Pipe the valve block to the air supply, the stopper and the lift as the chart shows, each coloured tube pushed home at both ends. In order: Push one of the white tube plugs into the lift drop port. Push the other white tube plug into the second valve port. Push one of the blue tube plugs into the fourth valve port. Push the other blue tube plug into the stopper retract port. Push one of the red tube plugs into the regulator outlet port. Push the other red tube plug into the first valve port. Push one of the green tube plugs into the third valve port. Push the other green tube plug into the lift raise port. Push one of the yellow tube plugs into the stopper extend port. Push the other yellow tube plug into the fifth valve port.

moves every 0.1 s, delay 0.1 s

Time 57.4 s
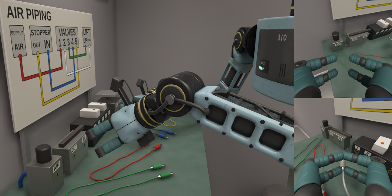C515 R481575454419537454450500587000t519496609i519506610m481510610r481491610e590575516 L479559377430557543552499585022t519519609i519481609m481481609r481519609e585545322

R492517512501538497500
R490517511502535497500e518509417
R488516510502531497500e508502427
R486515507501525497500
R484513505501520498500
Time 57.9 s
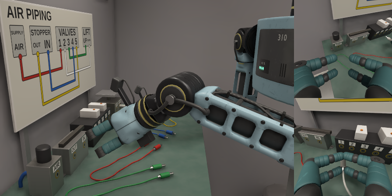C515 R477580460409540492492500600000t519496609i519506610m481510610r481491610e597580487 L479559376430557543552499585022t519519609i519481609m481481609r481519609e585545322

R486510503501514499500
R490506502e490497485
Re492499496
R498502501
hold
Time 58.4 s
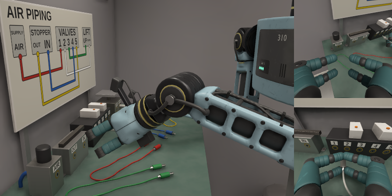C515 R473583461409540503504500600000t519496609i519506610m481510610r481491610e595579480 L479559376430557543552499585022t519519609i519481609m481481609r481519609e585545322

hold
hold
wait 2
R501499502
hold
hold
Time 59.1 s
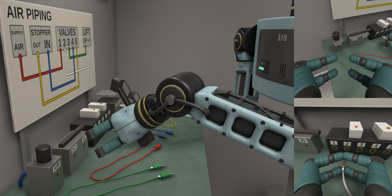C515 R473583461409541504504499600000t519496609i519506610m481510610r481491610e594579480 L479559376430557543552499585022t519519609i519481609m481481609r481519609e585545322

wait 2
R499499502499503500500e496499499
R497499503499505500500e493499499
R494499505499507500500
R493499505500508500500e489498497
R494499505500508500500e489498499
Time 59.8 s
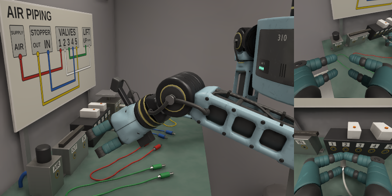C515 R471583462409541508508500600000t519496609i519506610m481510610r481491610e592578480 L479559376430557543552499585022t519519609i519481609m481481609r481519609e585545322

R495498504500507500500e489499502
R495499504e489499505
R494499504e489500507
R494499503e490500507
R494500502
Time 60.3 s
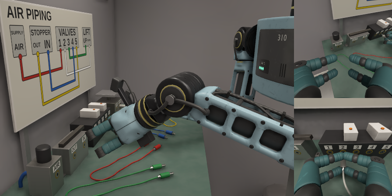C515 R469583463410541514516500599000t519496609i519506610m481510610r481491610e588578481 L479559376430557543552499585022t519519609i519481609m481481609r481519609e585545322

R495499502
R495499502
R496500502
R496500502
hold
